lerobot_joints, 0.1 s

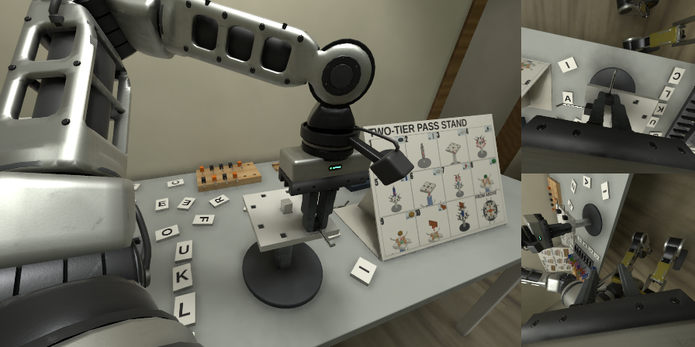R joints 128 63 -102 120 -31 69 40, 304 -108 1012, -17 68 -71, 18 -68 -71, 36. L joints -25 136 43 124 129 -74 -60, 329 195 933, 0 0 -100, -90 44 -1, 13. Torso joints 256. Base. Head 48 29. Camera 101 68 1156, 58 65 -49, 74 -67 0
{"right_j1.pos": 127.9, "right_j2.pos": 62.9, "right_j3.pos": -102.4, "right_j4.pos": 120.0, "right_j5.pos": -31.1, "right_j6.pos": 69.4, "right_j7.pos": 39.8, "right_grip.pos": 33, "left_j1.pos": -25.2, "left_j2.pos": 135.8, "left_j3.pos": 43.3, "left_j4.pos": 124.3, "left_j5.pos": 128.8, "left_j6.pos": -74.5, "left_j7.pos": -60.0, "left_grip.pos": 12, "t1.pos": 256.4, "forward.pos": 0.0, "left.pos": 0.0, "turn_left.pos": 0.0, "pan.pos": 48.1, "tilt.pos": 29.1}

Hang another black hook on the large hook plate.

{"right_j1.pos": 127.9, "right_j2.pos": 62.9, "right_j3.pos": -102.4, "right_j4.pos": 120.0, "right_j5.pos": -31.1, "right_j6.pos": 69.4, "right_j7.pos": 39.8, "right_grip.pos": 33, "left_j1.pos": -25.2, "left_j2.pos": 135.8, "left_j3.pos": 43.3, "left_j4.pos": 124.3, "left_j5.pos": 128.7, "left_j6.pos": -74.4, "left_j7.pos": -59.9, "left_grip.pos": 0, "t1.pos": 256.3, "forward.pos": 0.2, "left.pos": 0.0, "turn_left.pos": 0.0, "pan.pos": 48.1, "tilt.pos": 29.1}
